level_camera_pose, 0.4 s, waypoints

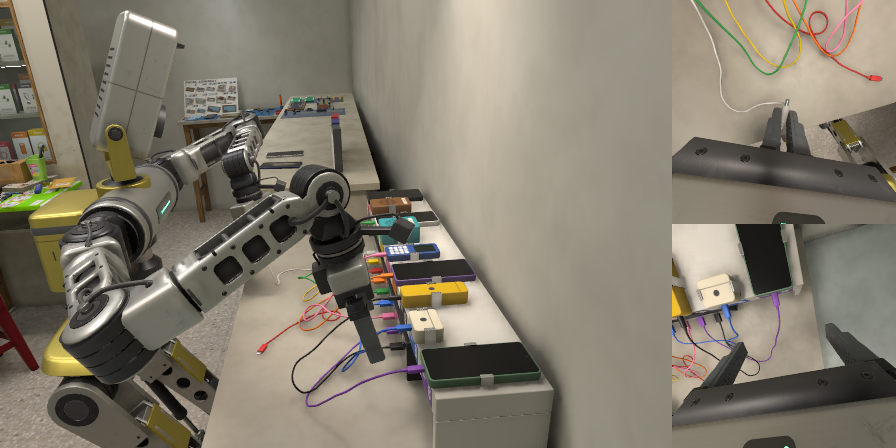R 24 384 577, 27 96 2, 5 0 -100, 110. L -196 477 1082, 23 97 -11, -44 0 -90, 9. Base. Camera 610, -2 37 93, 100 6 0
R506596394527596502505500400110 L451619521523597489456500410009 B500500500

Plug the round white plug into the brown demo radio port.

R491588392534594502505501400110 L467612553526596495482500402000
